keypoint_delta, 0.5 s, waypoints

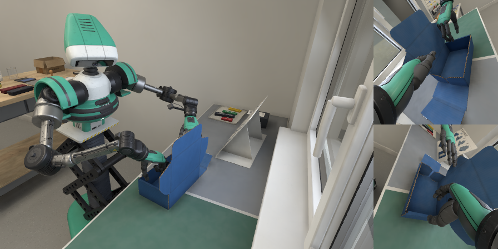R -109 589 751, 4 100 2, 74 -4 67, 52, tips 15 13 124, 24 80 125, 6 81 125, -10 40 66, -21 39 59. L 20 582 975, -4 97 -25, -10 24 96, 28, tips 55 -104 74, 27 -140 101, 4 -154 102, -17 -145 97, -40 -123 85. Base. Camera 710, 2 44 90, 100 -3 0

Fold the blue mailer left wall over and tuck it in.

R500501499497500497504499503t500501500i500499500m500499499r500500500l500500499 L500501500497506521501495479t522547530i498520517m501518515r502548523l502518514 B500500500
